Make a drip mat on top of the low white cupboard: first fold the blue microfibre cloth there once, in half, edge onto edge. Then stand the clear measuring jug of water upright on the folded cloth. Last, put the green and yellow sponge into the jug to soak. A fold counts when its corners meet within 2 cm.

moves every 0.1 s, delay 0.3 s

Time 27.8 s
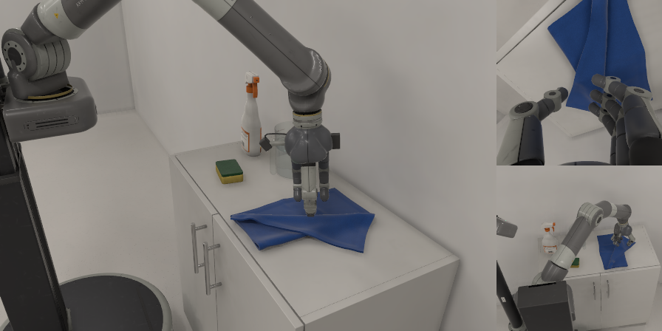C527 R542620438510599497520501598040t500467676i530530678m500531678r470531678e454502463

R530506489504510498500
R524505492503507498500
R515502495502504498500
hold
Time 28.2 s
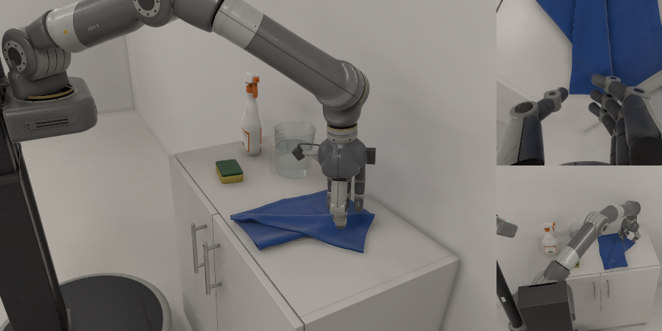C527 R558623432512599503537493592040t500467676i530530678m500531678r470531678e462523460

hold
hold
R501508500499499500500
R501518500499497499500
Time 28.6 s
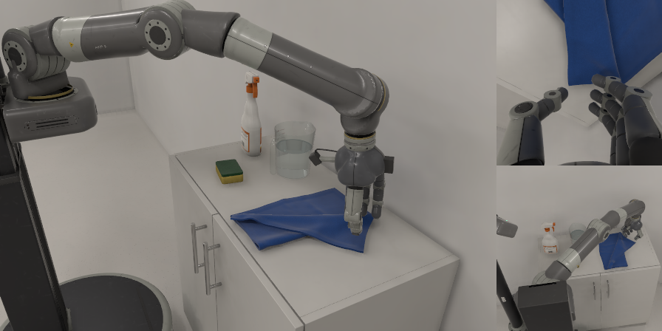C527 R563624430513599505542490590040t500467676i530530678m500531678r470531678e463530459

R502523501499496499500
R501523500499497499500
R501520500500498499500
R500516500500498499500
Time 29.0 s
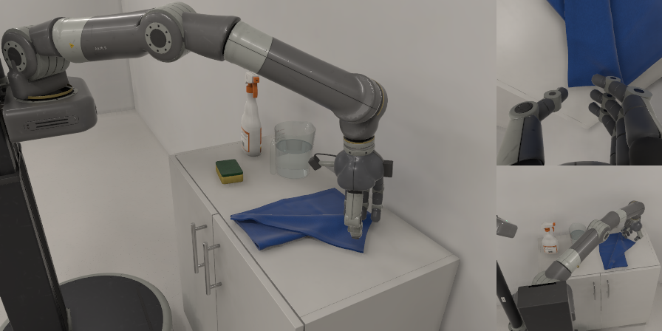C527 R563629430514599504539490591040t500467676i530530678m500531678r470531678e464534459

R501512500
R500510501t500504500i500496500m500496500r500496500
R501507502t500508498i500496499m500496499r500495499
R501507504t500516495i500492498m500491498r500491498
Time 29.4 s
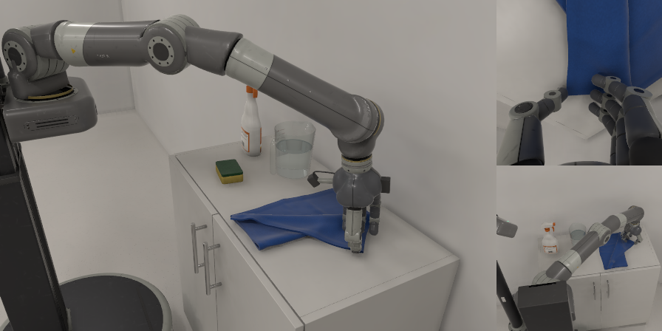C527 R564637430515599504536490593040t500467676i530530678m500531678r470531678e465539459

R502507507t500525491i500487496m500487496r500487496
R501505506t500522492i500488497m500488497r500488496
R501504504t500516494i500490498m500490497r500490497
R501503503t500509498i500492500m500493499r500493499
